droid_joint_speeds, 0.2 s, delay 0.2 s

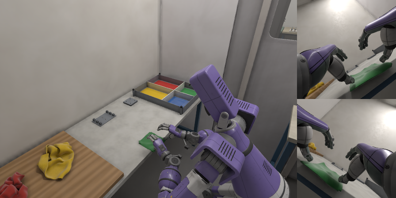R joints 36 32 -44 127 -55 -38 74, 504 -38 863, 82 25 -51, 49 14 86, 69, tips 15 5 124, 21 89 125, 4 89 125, -13 90 121. L joints 58 50 -68 128 -58 -53 96, 504 68 863, 81 -27 -51, -49 16 -86, 70, tips 15 -5 125, 21 -90 126, 4 -89 126, -13 -90 122. Torso joints 333. Base. Camera -26 795 1760, 52 -68 -52, -80 -60 -2

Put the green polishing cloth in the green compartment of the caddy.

[-0.03, 0.05, -0.22, -0.45, -1.13, -0.24, 1.13, 0.27, 0.000, 0.000, 0.000, 0.000, 0.000, 0.000, 0.000, 0.000, 0.000, 0.000, 0.000, 0.000, -0.22, -0.16, -0.13, -0.50, -0.80, -0.18, 0.60, 0.27, 0.000, 0.009, -0.001, 0.000, 0.006, 0.001, 0.000, -0.006, -0.001, 0.000, 0.000, 0.000, 0.000, 0.000, 0.000, 0.00]
